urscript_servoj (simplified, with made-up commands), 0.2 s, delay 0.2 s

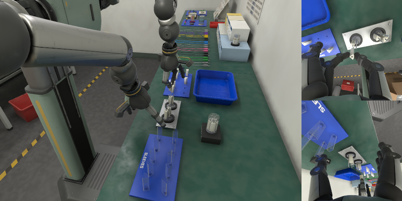R joints 108 52 -125 137 -46 -13 15, 398 -134 104, 17 33 -93, -89 46 0, 126, tips 0 -75 145, 23 74 147, 0 74 147, -23 74 147. L joints 111 14 -115 111 -71 10 -105, 457 64 135, 4 10 -99, -33 -94 -11, 7, tips 0 14 144, 23 -78 145, 0 -11 146, -23 -82 144. Torso joints 732. Base. Camera 560 -671 568, -21 79 -58, 97 24 -3
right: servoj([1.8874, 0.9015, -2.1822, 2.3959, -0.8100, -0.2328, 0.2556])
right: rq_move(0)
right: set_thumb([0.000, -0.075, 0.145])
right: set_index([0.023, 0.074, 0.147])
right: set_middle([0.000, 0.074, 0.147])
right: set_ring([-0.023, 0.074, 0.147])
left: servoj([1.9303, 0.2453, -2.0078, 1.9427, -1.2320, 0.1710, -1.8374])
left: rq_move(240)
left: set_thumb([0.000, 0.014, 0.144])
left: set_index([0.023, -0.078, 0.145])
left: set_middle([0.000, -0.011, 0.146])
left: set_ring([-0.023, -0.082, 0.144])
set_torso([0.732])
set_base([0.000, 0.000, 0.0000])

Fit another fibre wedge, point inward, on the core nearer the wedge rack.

right: servoj([1.8874, 0.9025, -2.1823, 2.3961, -0.8093, -0.2329, 0.2545])
left: servoj([1.9045, 0.1934, -2.0024, 1.9013, -1.2188, 0.1610, -1.8525])
left: rq_move(255)
left: set_thumb([0.000, 0.009, 0.142])
left: set_middle([0.000, -0.004, 0.143])
left: set_ring([-0.023, -0.082, 0.143])
set_base([0.000, 0.000, -0.0006])
